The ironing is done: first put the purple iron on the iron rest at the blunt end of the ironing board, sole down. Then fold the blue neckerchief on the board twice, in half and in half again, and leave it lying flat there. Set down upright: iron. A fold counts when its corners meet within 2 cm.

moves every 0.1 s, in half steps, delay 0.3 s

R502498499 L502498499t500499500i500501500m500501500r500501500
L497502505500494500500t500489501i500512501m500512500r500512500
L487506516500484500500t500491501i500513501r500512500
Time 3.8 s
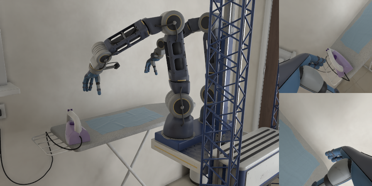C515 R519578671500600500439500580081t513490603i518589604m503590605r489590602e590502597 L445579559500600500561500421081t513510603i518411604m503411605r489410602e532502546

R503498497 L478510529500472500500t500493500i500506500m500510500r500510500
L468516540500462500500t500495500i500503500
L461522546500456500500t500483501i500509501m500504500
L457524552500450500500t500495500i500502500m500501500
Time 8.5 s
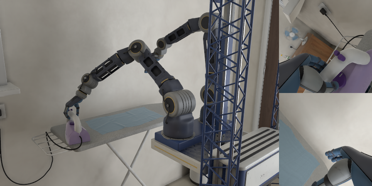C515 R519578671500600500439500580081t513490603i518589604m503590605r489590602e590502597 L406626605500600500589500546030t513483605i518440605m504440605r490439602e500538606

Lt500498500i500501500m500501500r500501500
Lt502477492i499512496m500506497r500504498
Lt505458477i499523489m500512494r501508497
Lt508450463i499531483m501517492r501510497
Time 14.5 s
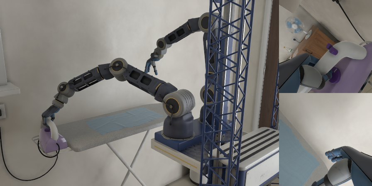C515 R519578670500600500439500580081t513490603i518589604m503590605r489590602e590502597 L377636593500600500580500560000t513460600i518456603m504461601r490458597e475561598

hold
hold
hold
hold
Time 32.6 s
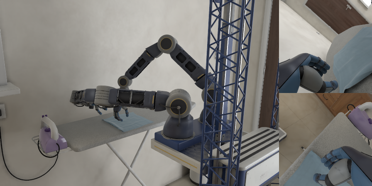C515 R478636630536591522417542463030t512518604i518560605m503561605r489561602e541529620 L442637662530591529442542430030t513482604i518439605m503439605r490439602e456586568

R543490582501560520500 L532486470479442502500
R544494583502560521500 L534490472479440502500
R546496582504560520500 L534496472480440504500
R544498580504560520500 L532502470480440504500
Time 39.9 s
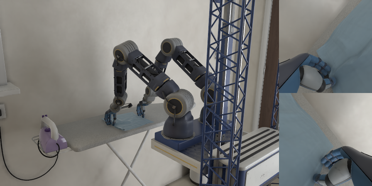C515 R503654684500600500444500583030t513518605i517560605m503561605r489561602e546535637 L457654646500600500567500426016t513473604i518444605m503445605r490449602e483537585

Rt500504500i500494500m500496500r500495500 Lt500497500i500503500m500502500
Rt500504500i500494500m500496500r500495500 Lt500498500r500502500
Rt500504500i500494500m500495500r500495500 Lt500497499i500503499
Rt500504500i500496499m500495500r500495500 Lt500496499i500504499m500502500r500502500
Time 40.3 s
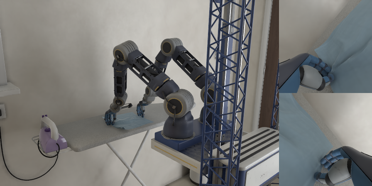C515 R503654684500600501444499583021t513523604i518556606m503556605r489555602e546535637 L457654646500600500567500426005t514466602i518448604m503449604r490450602e483537585

Rt500504500i500497499m500495500r500495500 Lr500502500
Rt500504500m500495500r500495500
Rt500505500m500495500r500495500 Lt500497499i499504499m500502500r500502500
Rt500505500m500495500r500495500
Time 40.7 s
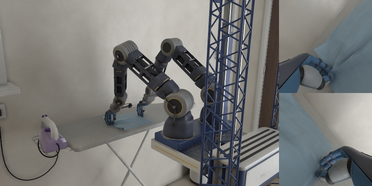C515 R503653684500600501444499583012t513528605i518554606m503551605r489549602e547535637 L457654646500600500567500426001t514464602i518450604m503451604r490452602e483537585

Rt500505500m500495500r500495500 Lt500496499
Rt500505500m500495500r500495500 Li500505499
Rt500505500m500495500
Rt500506500m500495500 Lm500502499r500501500
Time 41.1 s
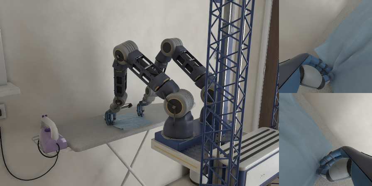C515 R503654684500600501444499583005t513532605i518554606m503545605r489544602e546535637 L457654646500600500567500426000t513464602i517450604m503452605r490454602e483537585

Rt500504499i500496499m501499499r500501500 Lt500495498
Rt500508497i500493498m501497498r500501500
Rt500513495i500489497m501495497r500499500
Rt500512496
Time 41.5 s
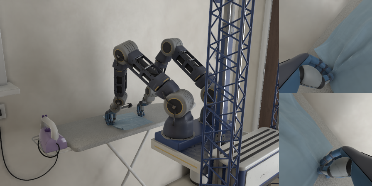C515 R503654684500600501444499583000t513536605i518554606m503540606r489539602e547535637 L457654646500600500567500426000t513464602i517451605m503452605r490455602e483537585

hold
R502496496i499493498 L502496499
R502490496 L503490497
R502482499 L502482499
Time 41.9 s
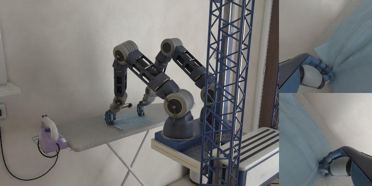C515 R503654684500600500444500583000t514542604i518549605m504538605r489538602e546535637 L457654646500600500567500426000t513464602i517451605m503453604r490455602e483537585

R502474499t500509496 L502474499i500504499
R502468499 L502468499
R502464499 L500464497
R502472499t500500499i500497499m500502500r500504500 L499472498
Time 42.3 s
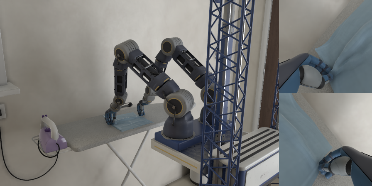C515 R503652684500600500444500583000t514542604i518549605m504538605r489538602e547534636 L457652646500600500567500426000t513463602i517452604m503453604r490455602e484535585

Lm500502500
Rt500507496i499493498m500500499 Lr500501500
Rt500504498i499495499m500501500 L502498499
Rt499500500i500497500 Li500504498
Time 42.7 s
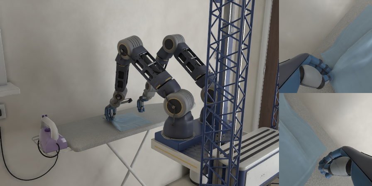C515 R503645684500600500444500583000t514542604i518549605m504538605r489539602e549529632 L457646646500600500567500426000t513464602i518452605m503453604r490455602e488530584

hold
Rt499495501i500501499m500506501r500505500
Rt499484502i500509500m499516502r500512501 Li499504499
Rt499476501i500514500m500519501r500521500
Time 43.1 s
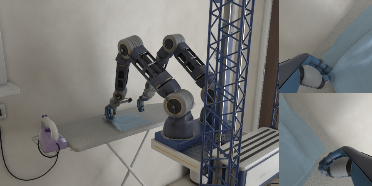C515 R503645684500600500444500583000t514541603i518549606m504539604r489542602e549529632 L457645646500600500567500426000t513464602i518452604m503453605r490456602e489530584

Rt499479500i500512500m500518500r500516500
Rr500510499
hold
Ri500501500
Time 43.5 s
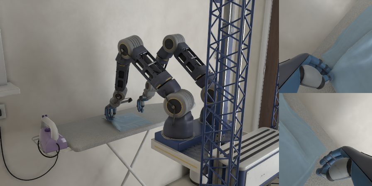C515 R503645684500600500444500583021t513523605i518559606m503555605r489558603e549529632 L457645646500600500567500426000t513464602i517452604m503454605r490456602e489530584

hold
hold
R500498497
R498508491500494500500
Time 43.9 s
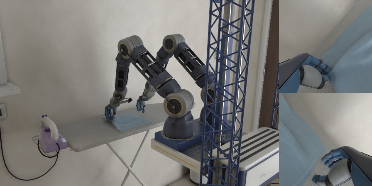C515 R503645684500600500444500583036t512515604i518563605m503563605r489564602e549529632 L457645646500600500567500426000t513464602i517452604m503454605r490456602e489530584

R494520487500488500500
R495524488500486500500
R497522490501488502500
R499522493
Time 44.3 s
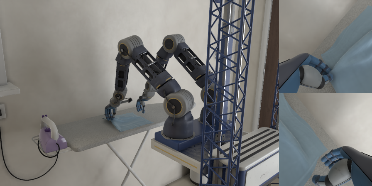C515 R503647683500600500441500581036t512515604i518563605m503563605r489564602e549531634 L457645646500600500567500426000t513464602i517452604m503454605r490456602e489530584

R500518497500498500500
R500512497
R500508497
hold
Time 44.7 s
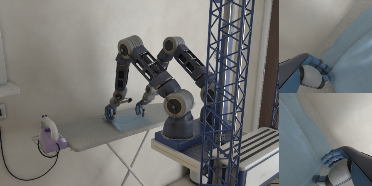C515 R502652681500600500436500577036t512515604i518563605m503563605r489564602e549533638 L457645646500600500567500426000t513464602i517452604m503454605r490456602e489530584

hold
Ri500501500 L502498499
Rt501505500i500496500m500496500r500495500
hold
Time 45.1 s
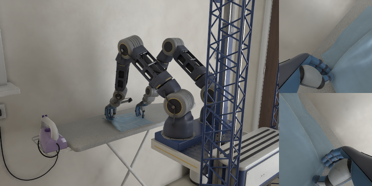C515 R502654681500600500436500577036t512515604i518563605m503563605r489564602e549535639 L457645646500600500567500426000t513464602i517452604m503454605r490456602e489530584

Ri500496500m500496500r500495500
Rt500504500i500495500m500496500r500495500
R503502497t500504500i500495500m500496500r500495500
Rt500504500i500495500m500496500r500495500
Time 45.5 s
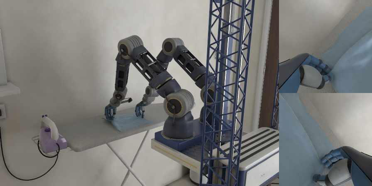C515 R501654681500600501436500577030t513518604i518561605m503559605r489559602e549535639 L457645646500600500567500426000t513464602i517452604m503454605r490456602e489530584

Rt500505500i500494500m500495500r500495500
Rt500505500i500494500r500495500
Rt500505500i500493500m500495500r500495500
Rt500505500i500493499m500495500r500495500
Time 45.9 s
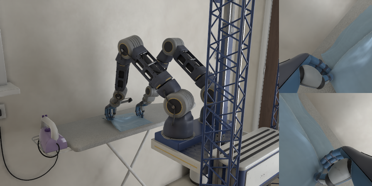C515 R501653681500600501436499576022t513522605i518557606m503554605r489553602e549535639 L457645646500600500567500426000t513464602i517452604m503454605r490456602e489530584

Rt500505500i500492499m500495500r501495500
Rt500505500i500493499m500495500r501495500
Rt500506500i500494500m500495500r500495500
Rt500506500i500494500m500495500r500495500
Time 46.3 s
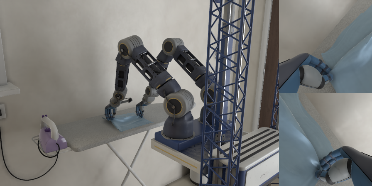C515 R501653681500600501436499577010t513527605i518551606m503548605r489547602e549535639 L457645646500600500567500426000t513464602i517452604m503454605r490456602e489530584

Rt500507499i500494499m500495500r500495500
Rt500507499i500492498m500495500
Rt500507499m500495500
Rt500505499i499498499m500499499
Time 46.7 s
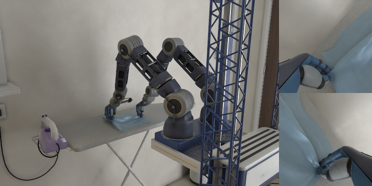C515 R502653681500600501436500577000t513532605i518545606m503542605r490541603e549534639 L457645646500600500567500426000t513464602i517452604m503454605r490456602e489530584

Rt501508497i498495498m500498498
Rt501513495i498492497m500497498
Rt502515495i499490497m500496499
hold
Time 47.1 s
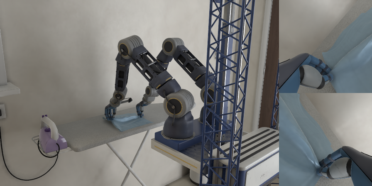C515 R502653681500600500436500576000t512533605i518544606m503540605r490539602e549534639 L457645646500600500567500426000t513464602i517452604m503454605r490456602e489530584

hold
R502498499i498491496m501497498
R502490499
R502480499
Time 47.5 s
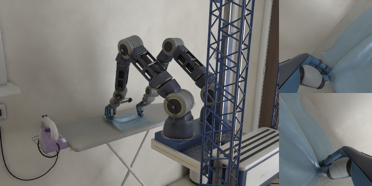C515 R502653681500600500436500576000t512534605i519543606m503538605r490539602e549534639 L457645646500600500567500426000t513464602i517452604m503454605r490456602e489530584

R503472497t502514495i499489496
R503468497
R502466499
R502476499i500489496
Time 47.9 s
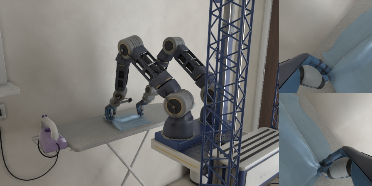C515 R502650681500600500436500576000t511535605i517545606m503539605r490539602e550532637 L457645646500600500567500426000t513464602i517452604m503454605r490456602e489530584

hold
hold
R500498500
hold
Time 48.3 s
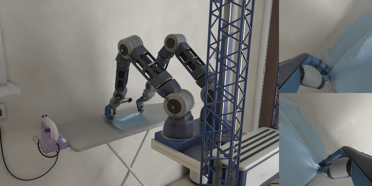C515 R502645681500600500436500576000t511534605i518544606m503539605r490539602e551529634 L457645646500600500567500426000t513464602i517452604m503454605r490456602e489530584

hold
hold
hold
hold
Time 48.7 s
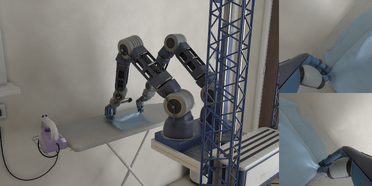C515 R502645681500600500436500576000t512535605i518544606m503539605r490539602e551529634 L457645646500600500567500426000t513464602i517452604m503454605r490456602e489530584

hold
hold
hold
hold
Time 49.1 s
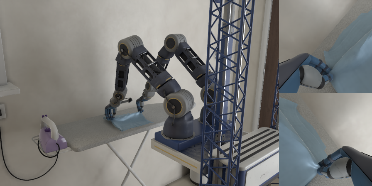C515 R502645681500600500436500576000t512535605i518544606m503539605r490539602e551529634 L457645646500600500567500426000t513464602i517452604m503454605r490456602e489530584

hold
hold
hold
R503510497
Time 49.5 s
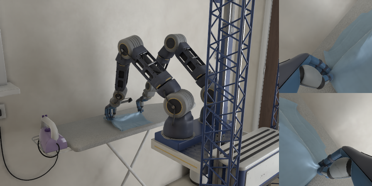C515 R502645681500600500436500576000t512535605i518544606m503539605r490539602e551529634 L457645646500600500567500426000t513464602i517452604m503454605r490456602e489530584

R505522496
R505528496
R505528496
R503524497
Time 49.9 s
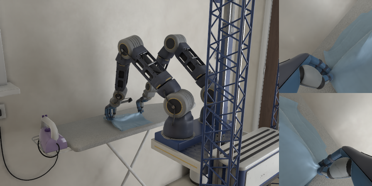C515 R502647681500600500436500576000t512535605i518544606m503539605r490539602e551530635 L457645646500600500567500426000t513464602i517452604m503454605r490456602e489530584

R502516496t502514495
Rt502507497i499496498m500502500r499505501
Rt501495499i499507500m499513501r499514501
R502500499t501486499i499516500m499518500r500516500
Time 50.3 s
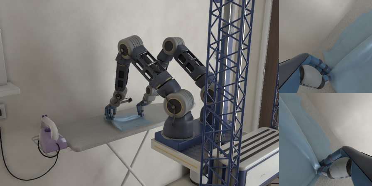C515 R502653680500600500436500577000t512535605i518544606m503539605r490539602e549533638 L457645646500600500567500426000t513464602i517452604m503454605r490456602e489530584

Rt501484500i499515499m500517500r500515499
Ri500514499r501509499
Rt500495500i500510499m501504500
hold
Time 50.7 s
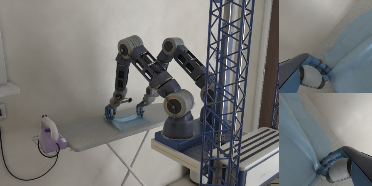C515 R502653680500600500436500576018t513524604i517554605m503555605r489555603e549534638 L457645646500600500567500426000t513464602i517452604m503454605r490456602e489530584

R502496499r500501500
R502486499i500500501
R502474499t500504500i500501501m500499500r500498500
R502466499t501509499i500497500m500498499r500497500
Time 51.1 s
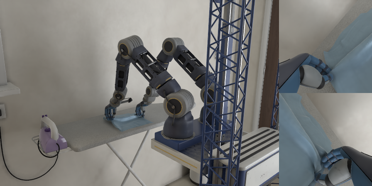C515 R502654680500600500436500576029t513519604i517563604m503559605r490559602e549534638 L457645646500600500567500426000t513464602i517452604m503454605r490456602e489530584

R502462499t501512497i500495499m500497499
R502466499t500497500i500495500m500501500r500502500
R502474499
R502486499t499492502
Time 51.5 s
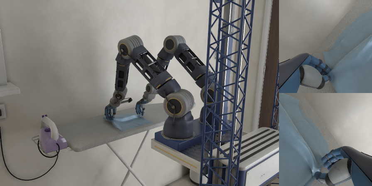C515 R502648680500600500436500576023t513525604i517563605m504557605r490557602e550531636 L457645646500600500567500426000t513464602i517452604m503454605r490456602e489530584

hold
hold
hold
R504498481
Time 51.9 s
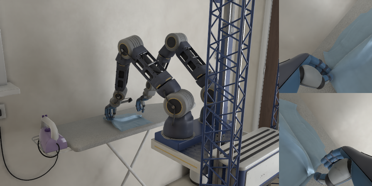C515 R502644680500600500436500576026t512520605i517559605m503559605r490560602e552528633 L457645646500600500567500426000t513464602i517452604m503454605r490456602e489530584

R511498460
R515502443
R517506436
R515514437
R513522444
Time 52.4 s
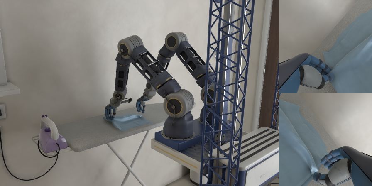C515 R504644674500600500436500577027t512520605i517559605m503559605r490560602e552526630 L457645646500600500567500426000t513464602i517452604m503454605r490456602e489530584

R509528461
R508532478
R504528489
R502520496
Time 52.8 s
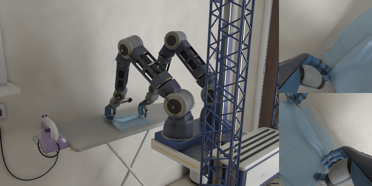C515 R506647663500600500436500577027t512520605i517559605m503559605r490560602e550525627 L457645646500600500567500426000t513464602i517452604m503454605r490456602e489530584

R502510499
R502502499
R504500492
R507500486i500501500
